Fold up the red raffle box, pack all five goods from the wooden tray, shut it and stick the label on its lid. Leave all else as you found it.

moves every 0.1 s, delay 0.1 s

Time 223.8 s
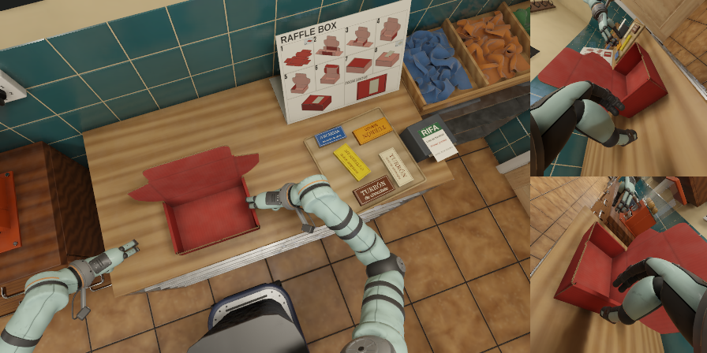C573 R503719297487599508401486508035t512515604i517563605m503563605e581714254 L411719264508597523424521439035t512485604i518437605m503436605e366683175

R507495503494510501500 L452490479496485491500
L455491480496486492500
L471494487498491495500
hold
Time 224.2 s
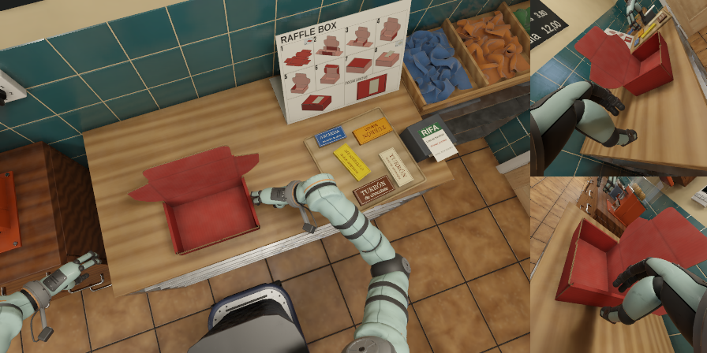C573 R505717298486599502403486520035t512515604i517563605m503563605e583712254 L392716255515597521441526423035t512484604i518437605m503436605e364673158

L499499499
hold
hold
hold
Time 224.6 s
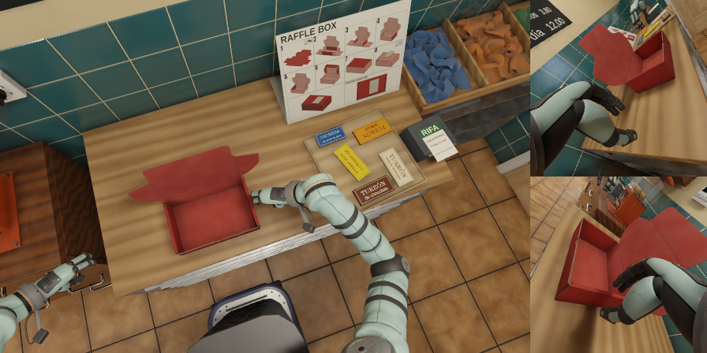C573 R505717298486599502403486520035t512515604i517563605m503563605e583712254 L391716255516596521442526423035t512484604i518437605m503436605e364672157

B500497500
R501498499 B501486500
B501471500
B501458500
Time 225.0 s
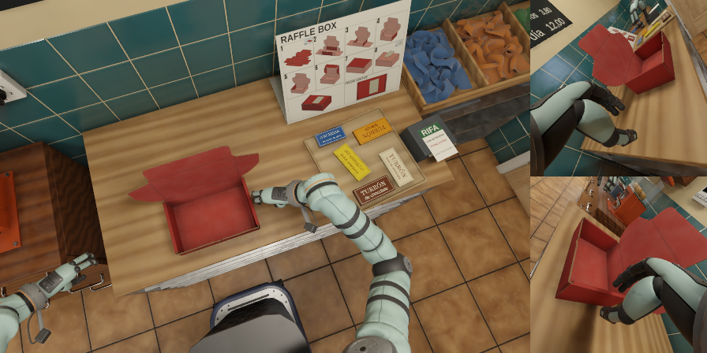C573 R507717299487599503403487520035t512515604i517563605m503563605e585712255 L393716255516596521442527423035t512484604i518437605m503436605e367672158

B502450500
B502447500
B502450500
B502459500
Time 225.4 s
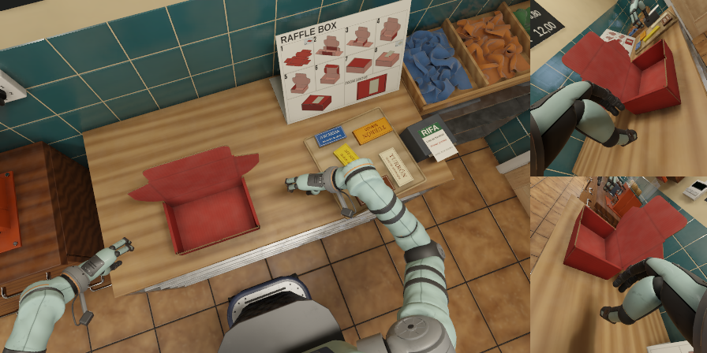C573 R531718308486599502403486520035t512515604i517563605m503563605e605712262 L417715265515597521442526423035t512484604i518437605m503436605e386672165

B501473500
B500489500
hold
hold
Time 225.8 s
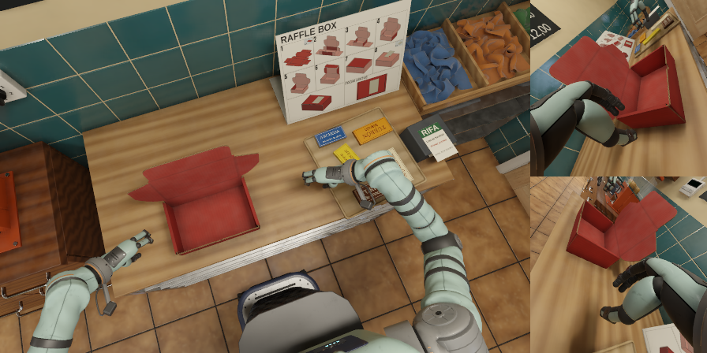C573 R540717311486599502403486520035t512515604i517563605m503563605e616712267 L425715268515597521442526423035t512484604i518437605m503436605e398672169

hold
hold
hold
hold
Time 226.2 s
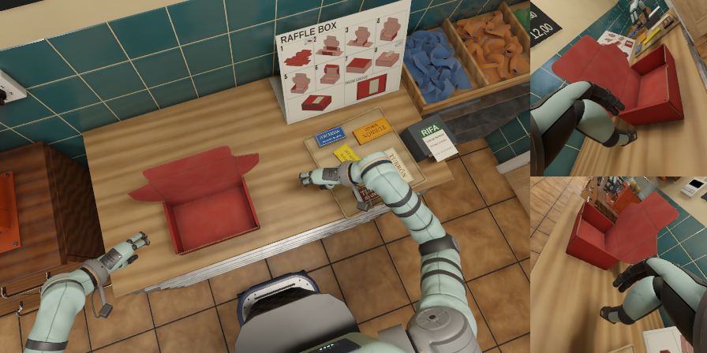C573 R538717311486599502403486520035t512515604i517563605m503563605e616712267 L424716268516597521442526423035t512484604i518437605m503436605e398672170

hold
hold
R507512515500498502500
R516526533501495504500
